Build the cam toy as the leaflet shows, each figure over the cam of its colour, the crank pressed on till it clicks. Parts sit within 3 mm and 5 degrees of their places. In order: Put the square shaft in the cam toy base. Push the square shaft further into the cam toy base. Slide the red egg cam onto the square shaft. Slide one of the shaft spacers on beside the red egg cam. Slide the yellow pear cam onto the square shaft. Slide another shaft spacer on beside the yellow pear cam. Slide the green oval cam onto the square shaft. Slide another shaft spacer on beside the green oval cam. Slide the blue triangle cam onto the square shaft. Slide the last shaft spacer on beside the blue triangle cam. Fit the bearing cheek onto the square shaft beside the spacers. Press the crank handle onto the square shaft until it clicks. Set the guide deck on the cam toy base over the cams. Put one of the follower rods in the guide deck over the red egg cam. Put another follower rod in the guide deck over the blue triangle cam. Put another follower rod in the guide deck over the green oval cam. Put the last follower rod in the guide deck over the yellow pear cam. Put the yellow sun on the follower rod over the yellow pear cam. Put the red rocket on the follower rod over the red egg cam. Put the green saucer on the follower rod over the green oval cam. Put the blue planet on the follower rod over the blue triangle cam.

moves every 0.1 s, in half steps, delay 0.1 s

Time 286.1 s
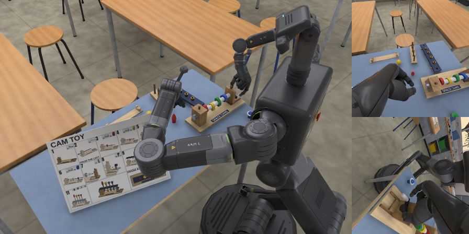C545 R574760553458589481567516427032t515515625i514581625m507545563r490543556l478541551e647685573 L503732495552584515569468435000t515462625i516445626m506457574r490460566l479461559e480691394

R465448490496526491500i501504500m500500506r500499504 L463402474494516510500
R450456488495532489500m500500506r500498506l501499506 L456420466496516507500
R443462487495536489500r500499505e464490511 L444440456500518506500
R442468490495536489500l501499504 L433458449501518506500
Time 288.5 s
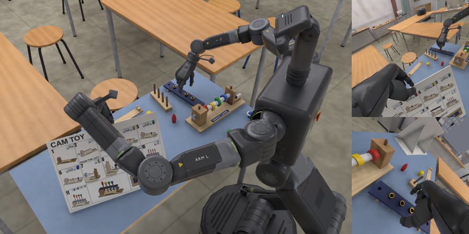C545 R509768565499600500432499426046t515505625i515588625m507544574r490540566l479539559e594691572 L439707448532594511530500405000t515462625i516445626m506457574r490460566l479461559e484684372

hold
hold
hold
hold
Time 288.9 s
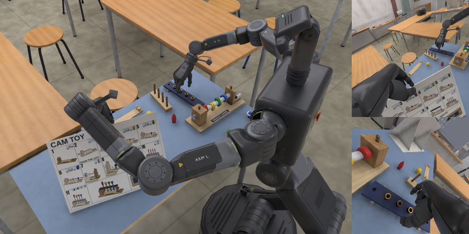C545 R508769565499600500430499429046t515505625i515588625m507544574r490540566l479539559e593691572 L439707448532594511530501405000t515462625i516445626m506457574r490460566l479461559e484684372

R502498501
L502498501
R502498501 L505498503
hold
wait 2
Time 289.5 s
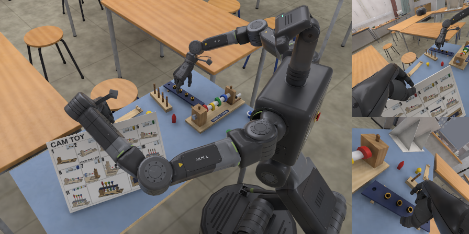C545 R508769566499600500430499429046t515505625i515588625m507544574r490540566l479539559e593692572 L439707448532594511530500405000t515462625i516445626m506457574r490460566l479461559e484684372

R501524504500498500500
R500548506
R500550506
R501534504502500500500
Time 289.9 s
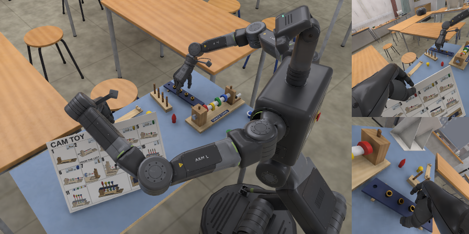C545 R507774566499600500431499428046t515505625i515588625m507544574r490540566l479539559e591695570 L439707448532594511530501405000t515462625i516445626m506457574r490460566l479461559e484684372

R502516500 L502496500
hold
hold
hold
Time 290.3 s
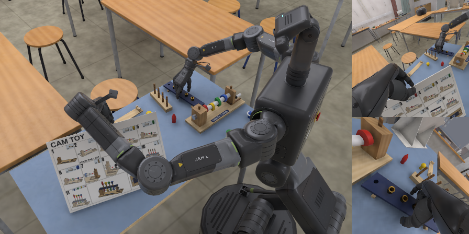C545 R507778567499600500431500428046t515505625i515588625m507544574r490540566l479539559e590698569 L439707448532594511531500405000t515462625i516445626m506457574r490460566l479461559e484684372

hold
R502498500t500505500i500495500
R503498497t500510500i500489500
Rt500511500i500489500
Rt500503500i500496500
